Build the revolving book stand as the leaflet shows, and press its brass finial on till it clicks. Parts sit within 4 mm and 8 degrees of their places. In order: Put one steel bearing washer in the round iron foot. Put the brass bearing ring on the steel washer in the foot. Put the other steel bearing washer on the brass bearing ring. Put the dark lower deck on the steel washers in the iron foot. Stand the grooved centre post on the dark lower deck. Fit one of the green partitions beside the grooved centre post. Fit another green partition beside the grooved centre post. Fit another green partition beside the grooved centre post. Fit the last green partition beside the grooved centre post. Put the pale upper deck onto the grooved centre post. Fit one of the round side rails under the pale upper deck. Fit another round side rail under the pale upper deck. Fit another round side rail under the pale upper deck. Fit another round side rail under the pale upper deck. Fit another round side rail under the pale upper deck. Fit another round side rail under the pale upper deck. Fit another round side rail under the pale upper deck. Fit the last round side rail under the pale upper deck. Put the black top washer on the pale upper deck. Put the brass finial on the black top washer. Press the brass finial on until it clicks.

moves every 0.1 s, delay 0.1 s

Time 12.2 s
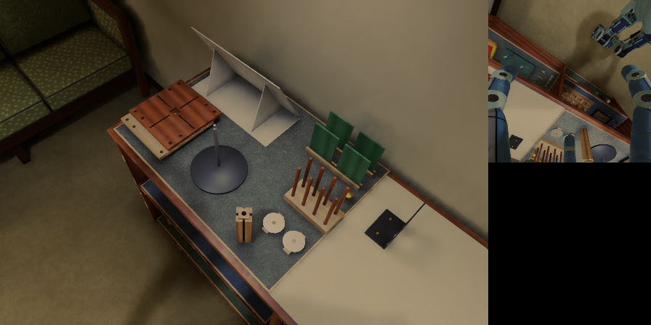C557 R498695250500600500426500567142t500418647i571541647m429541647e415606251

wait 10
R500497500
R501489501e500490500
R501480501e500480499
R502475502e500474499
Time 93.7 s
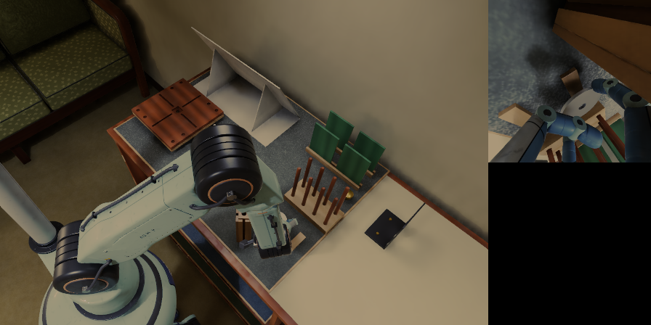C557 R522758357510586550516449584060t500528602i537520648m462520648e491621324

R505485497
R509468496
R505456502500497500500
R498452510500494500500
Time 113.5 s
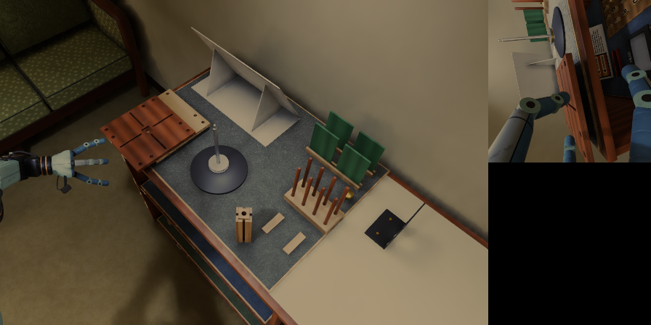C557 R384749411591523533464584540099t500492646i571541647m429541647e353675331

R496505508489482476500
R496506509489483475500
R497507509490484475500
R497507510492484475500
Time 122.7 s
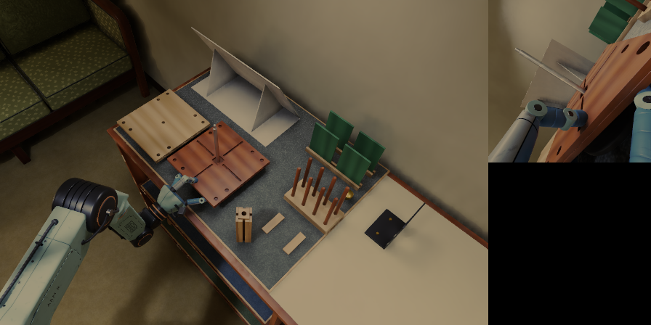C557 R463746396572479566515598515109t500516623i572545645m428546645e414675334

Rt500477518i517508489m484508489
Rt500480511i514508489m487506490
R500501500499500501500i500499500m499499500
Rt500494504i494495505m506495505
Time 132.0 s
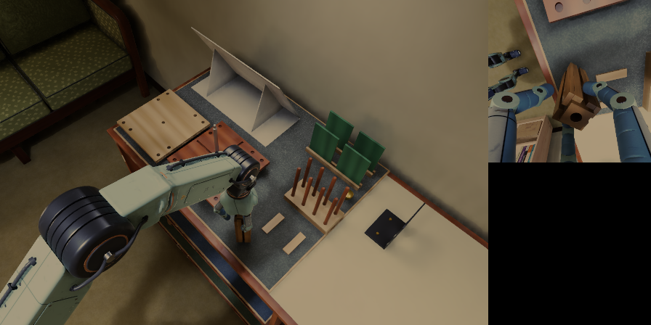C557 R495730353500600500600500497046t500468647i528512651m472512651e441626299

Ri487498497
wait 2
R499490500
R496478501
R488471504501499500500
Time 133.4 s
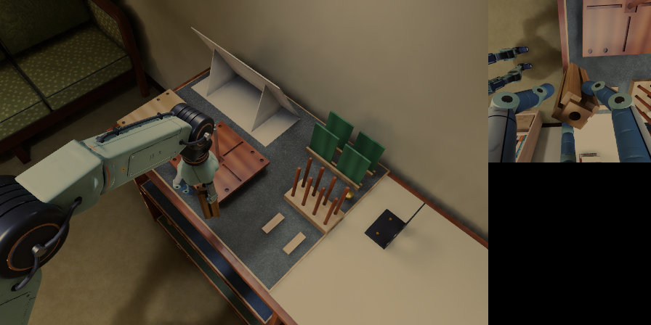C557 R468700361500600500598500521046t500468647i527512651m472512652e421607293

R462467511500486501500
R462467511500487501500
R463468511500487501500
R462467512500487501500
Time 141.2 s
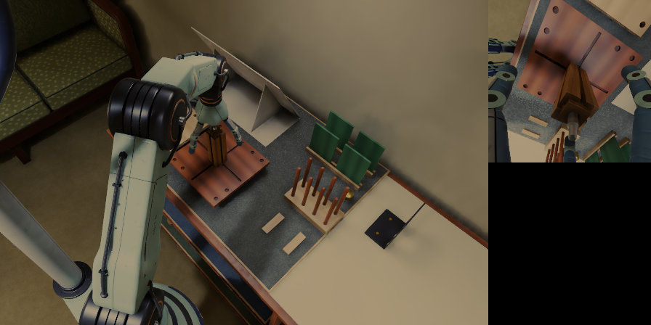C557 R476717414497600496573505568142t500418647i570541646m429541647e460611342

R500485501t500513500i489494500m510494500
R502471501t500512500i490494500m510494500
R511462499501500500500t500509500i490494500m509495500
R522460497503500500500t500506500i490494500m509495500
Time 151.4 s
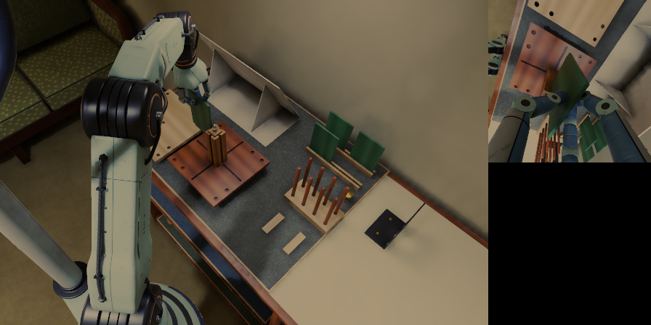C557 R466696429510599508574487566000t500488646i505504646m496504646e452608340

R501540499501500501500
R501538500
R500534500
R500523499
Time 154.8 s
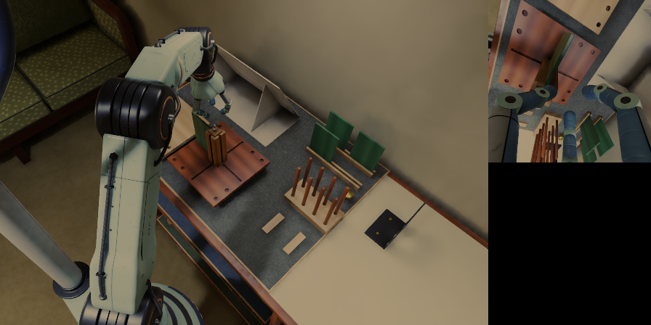C557 R482701427510599508574487566039t500472646i524514646m477514647e460610341

R555504499502500497500
R554510499502500497500
R555513500503499497500
R555515500503499497500
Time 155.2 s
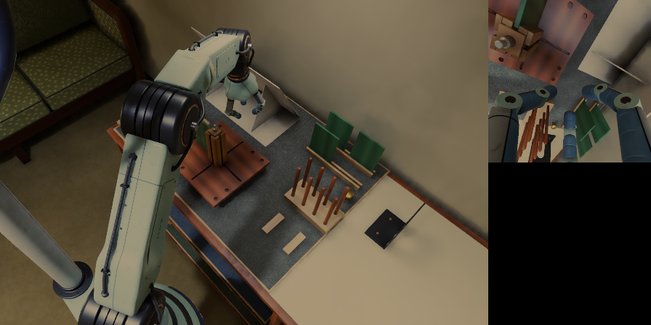C557 R503702426513599511573483566039t500472646i524514646m477514647e467613341

R553515501503499496500
R553516501503500496500
R552516501503500497500
R553517501503499497500
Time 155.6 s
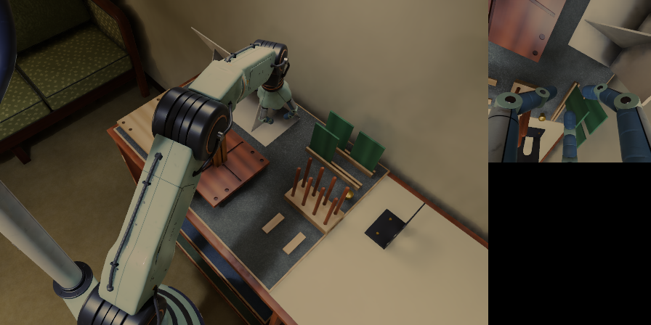C557 R530709427517597516572477566039t500472646i524514646m477514647e480622345

R553517501503499497500
R553516501503500497500
R550515501503500497500
R542513501
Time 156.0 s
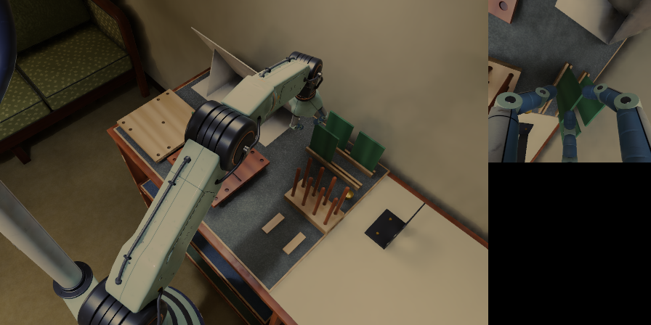C557 R550716427520596519570472565039t500472646i524514646m477514647e489632346

R532509501501500498500
R516504501
R505501501
hold
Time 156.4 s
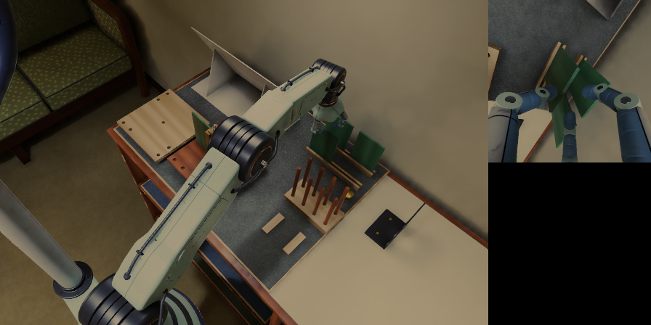C557 R564720428522595521570470565039t500472646i524514646m477514647e497643348

hold
R500503500t500504500i496498500m505497500
R500507501
R501509501t500504500i496498500m505497500
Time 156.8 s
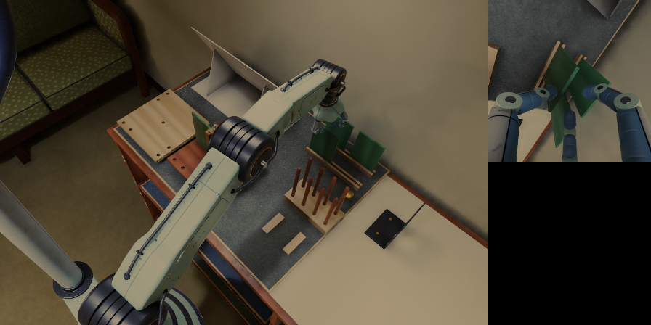C557 R564720428522595521570469565037t500473646i523514646m477513647e497643348

R502510501t500504500i496498500m505497499
R502511500t500504500i496497500m505497499
R501511500t500504500i496497500m504497500
R500509500t500504500i496497500m504498500
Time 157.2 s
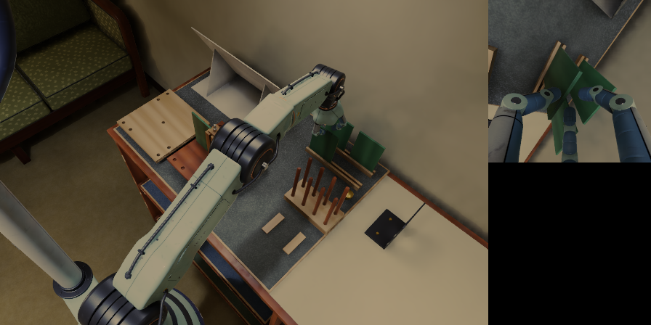C557 R565725428522595521570469565023t500479646i518510646m485509646e498646349

R500509500t500504500i496498500m504498500
R500508500t500504500i496498500m504498500
R500507500t500504500i496498500m504498500
R500506500t500504500i496498500m504497500
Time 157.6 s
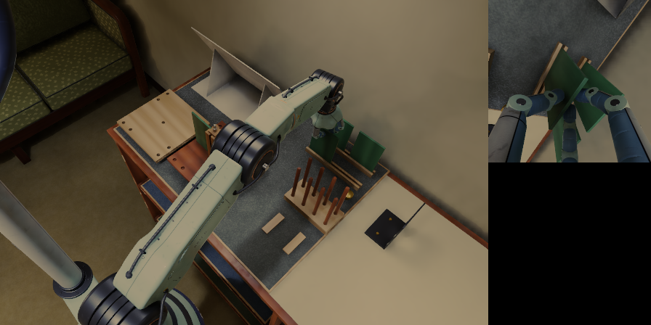C557 R565729428522595521570470565015t500484646i514508647m488507646e498647349

R500505500t500504500i496497500m504497500
Rt500499500i496497500m504497500
Ri495497500m505496500
Ri495496499m505496499
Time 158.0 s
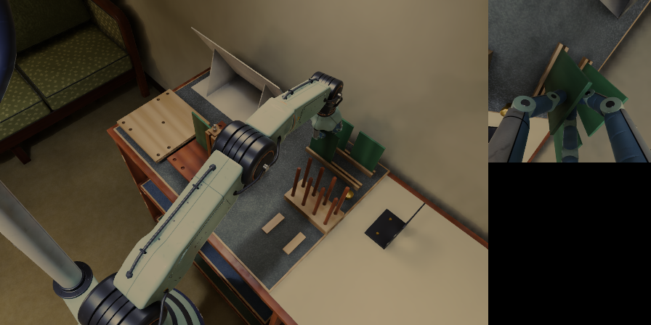C557 R565730428522595521570469565008t500485647i509506647m492506648e498648349

Rt500501500i498498499m502498499
Rt500512495i486492491m514491490
Rt500522488i475485479m526485478
R500499500t500528482i468481469m533481468
R500491500i469482470
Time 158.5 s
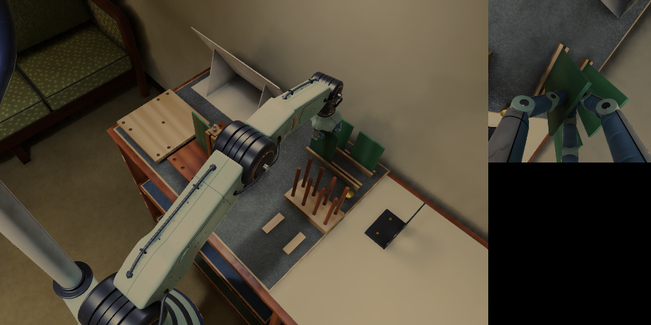C557 R565731428522595521570470565002t500487646i506504646m495503646e498648349

R500482500
R499474500
R496470499
R483469494500496500500
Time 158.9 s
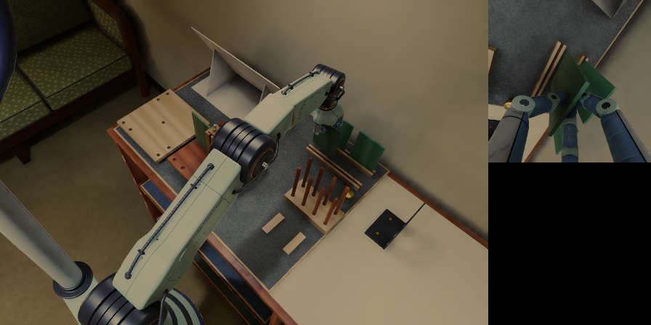C557 R564722428522595521570469565000t500487645i505503645m496503646e497645349

R469471488499491501500
R460472485498486502500
R457473484497483502500
R457474483497481502500
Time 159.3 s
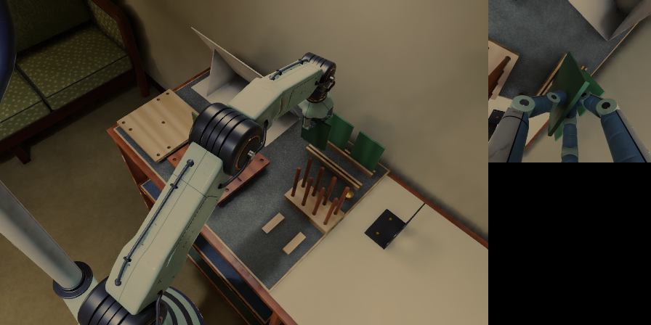C557 R549708422517596523557472577000t500487645i505503645m496503646e488624341

R457475484497480503500
R457475484496479503500
R456476485495477502500
R455476486495476502500
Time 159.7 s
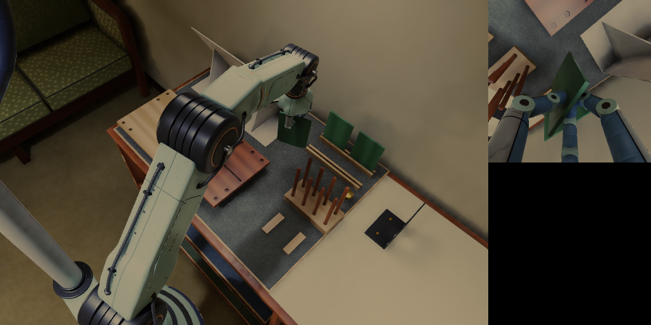C557 R529697415508597522530477593000t500487645i505503645m496503646e478610332

R456477486496476502500
R454476486496475501500
R454477487495476501500
R454478488495476501500
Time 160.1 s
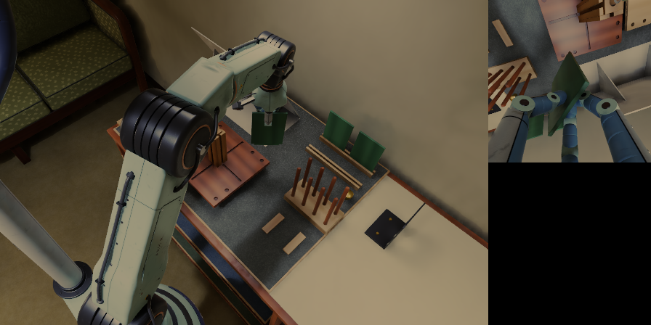C557 R512689410501598519500481598000t500487645i505503645m496503646e471603326

R453478488495476500500
R453478488495476499500
R452479488495477499500
R452481489496478500500
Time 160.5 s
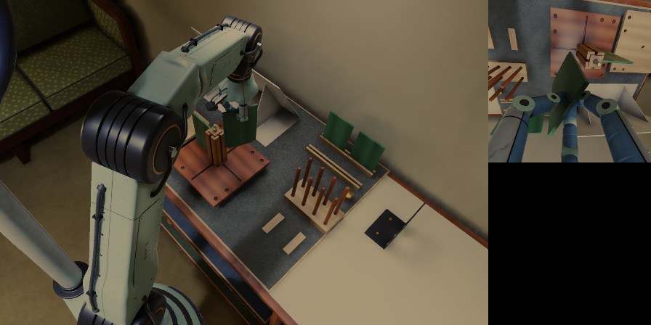C557 R492679404497599512466488593000t500487645i505503645m496503646e462597319

R452484491496480500500
R450488493497482499500
R451494496497484499500
R462503500498487499500
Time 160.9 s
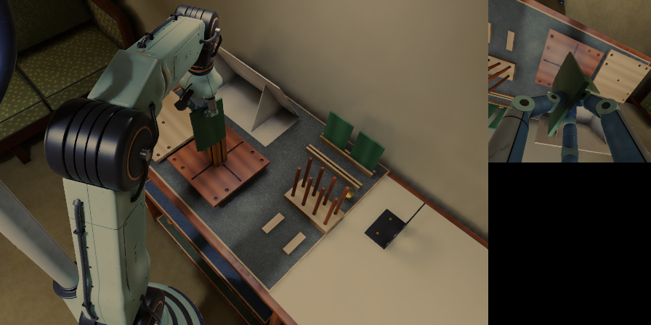C557 R470673400496600506440493580000t500487645i505503645m496503646e455593313

R475510504499491500500
R488509504
hold
R500500500
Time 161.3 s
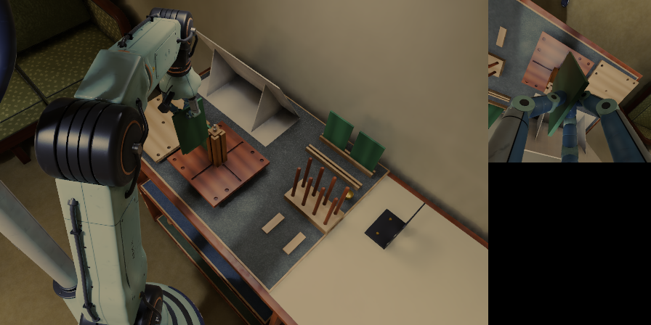C557 R461676401497600504432495573000t500487645i505503645m496503646e451593314

hold
R501500501
R505505506503501503500
R509508509506503505500
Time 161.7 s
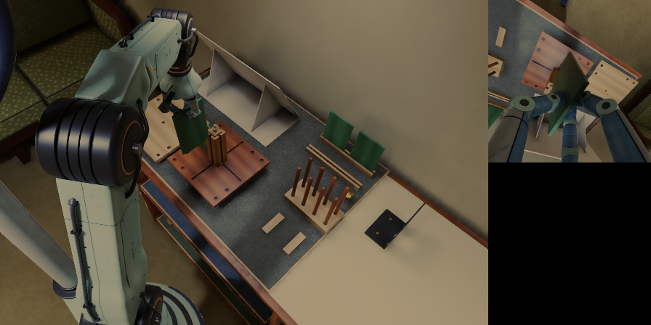C557 R462677402495600506433492573000t500487645i505503645m496503646e452593315

R508506507
R503502502502500501500
hold
hold
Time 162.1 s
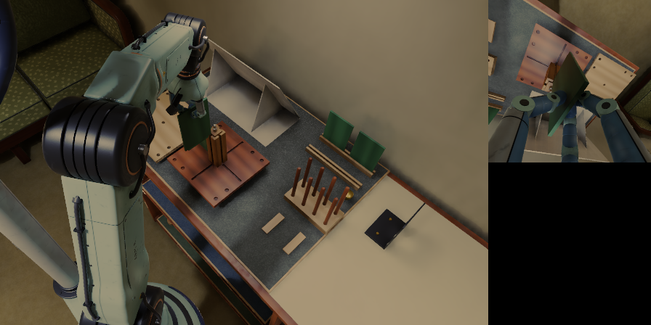C557 R464678404492599510434487574000t500487645i505503645m496503646e453593315

hold
hold
R500504501500501500500
R500509501
R500511501
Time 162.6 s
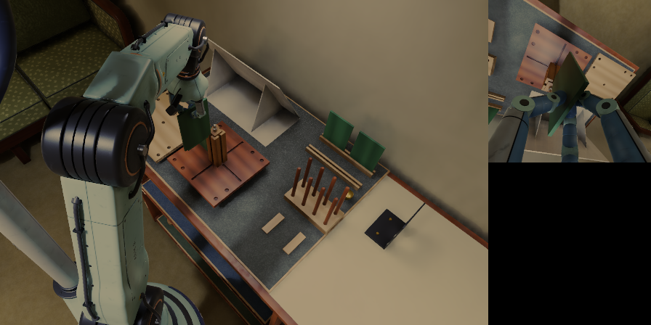C557 R464679404492599510435487574000t500487645i505503645m496503646e453593315

R500509500
R500505499
hold
hold
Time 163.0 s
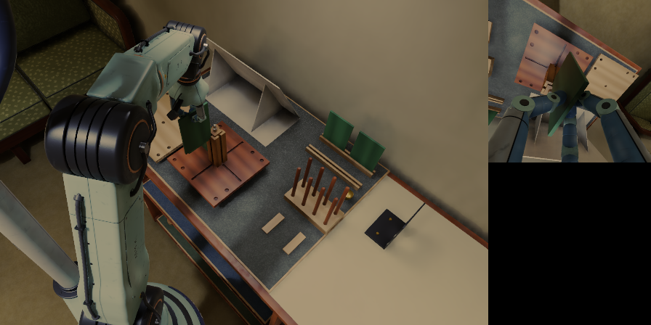C557 R464683404492599510435487575000t500487645i505503645m496503646e453594316

R501514501
R501529501500500501500
R501537501
R501539501
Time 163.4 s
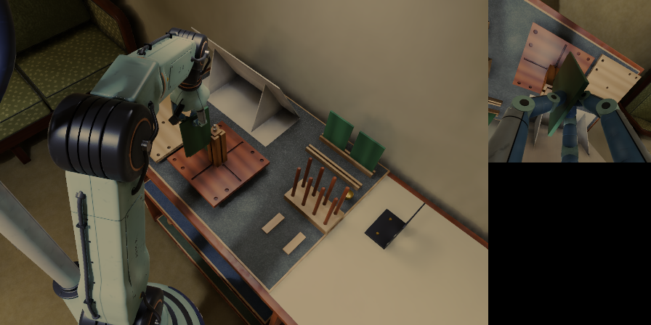C557 R464691404491599510435486575000t500487645i505503645m496503646e454595319

R500540501499500501500
R500539500
R501537500
R501533500500500500500
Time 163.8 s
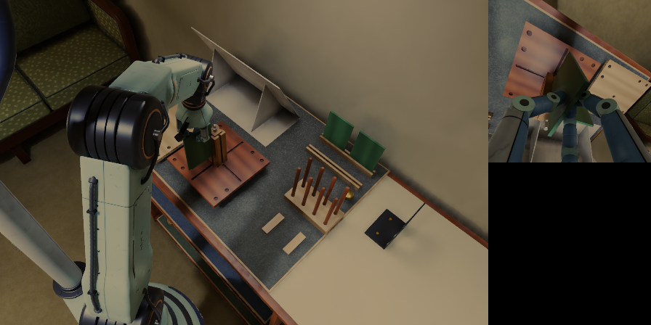C557 R464708404490599509435487575000t500487645i505503645m496503646e456600327

R500523501
R500514500501500499500
R500508500
R500505500501500499500
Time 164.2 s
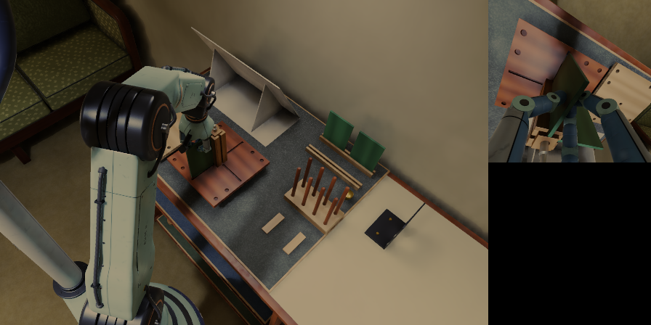C557 R464717404490599509435487575000t500487645i506503645m496503646e457602330

R500503500501500499500
hold
hold
Rt500520488i476486480m525485479
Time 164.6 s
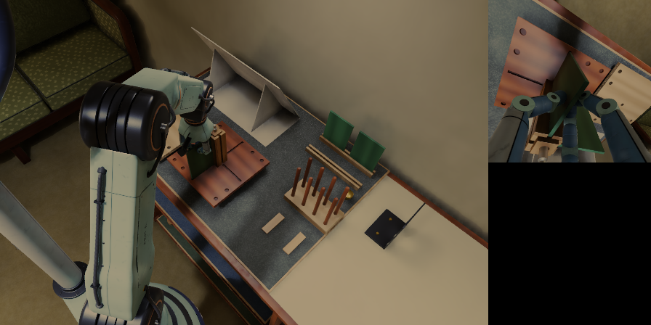C557 R464718404492599510435487575001t500487646i506503646m496503646e457602331

Rt500507497i491495495m509494495
Rt500499500i501500500m499500500
Rt500497500i502501500m497501500
Rt500496499i504502499m496502499
Rt500485500i513508500m485508500
Rt500484500i513508501m483509500
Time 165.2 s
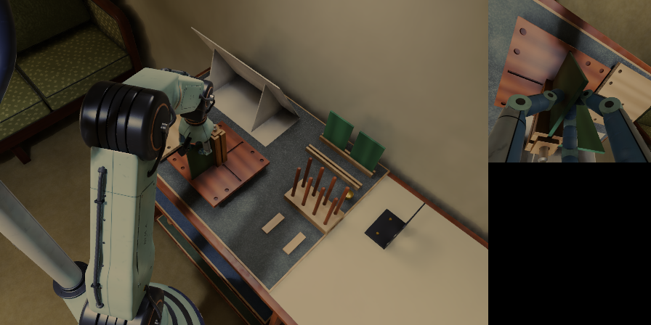C557 R464718404492599510435487575014t500480646i511506645m490506646e457602331

Rt500492501m487507501
Rt500502500i505503500m494503500
Ri503501500
Rt500503500
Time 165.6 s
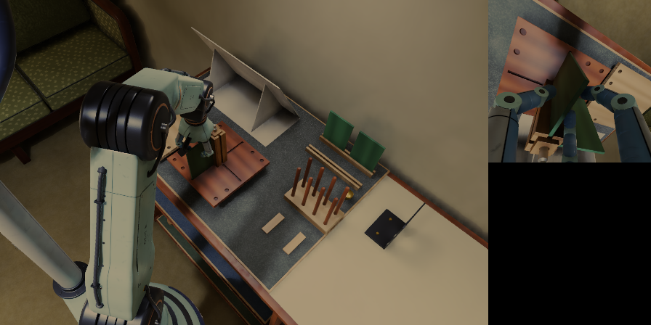C557 R464718404492599510435487575035t500472646i521512646m479512646e457602331

hold
Rm497501501
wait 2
Rm497501501
hold
Rm497501501
hold
R501497501t500499500i501501500m495502500
R501484500
R504470497500501500500
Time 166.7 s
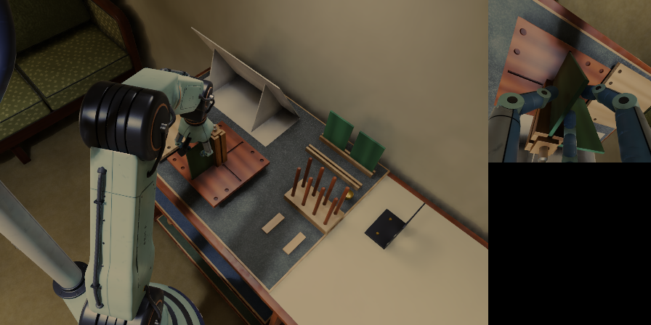C557 R464717404492599510435487575037t500474646i523513646m477514647e456601329

R515464490502505500500t500499500m498500500
R529468485503509500500m502499500
R543481490504513500500
R551495499504515500500
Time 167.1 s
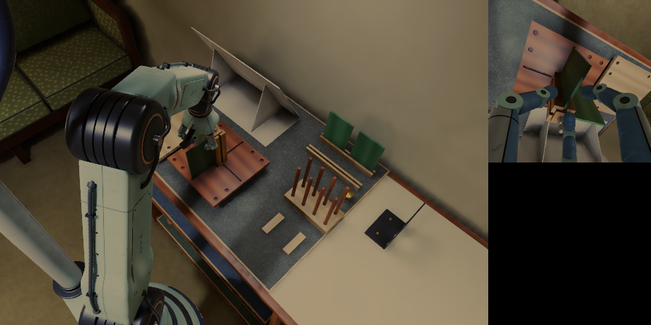C557 R471704401492599514440484579040t500473646i523513646m474514647e457596320

R555503505504516500500
R554506508505517499500
R554507508505518499500
R554508508506519499500
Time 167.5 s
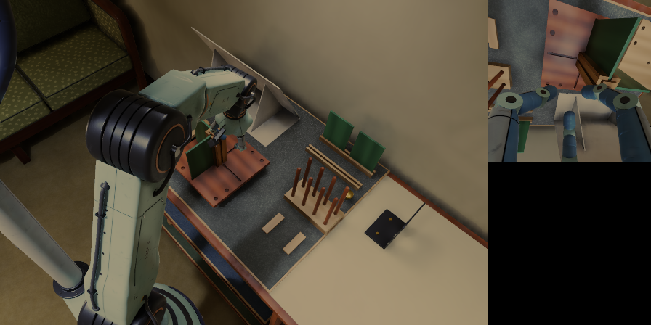C557 R497704403497597523464478591039t500473646i523513646m476514647e467599322

R555508509506520499500
R554508510506520499500
R553509510507520499500
R553509510507520498500
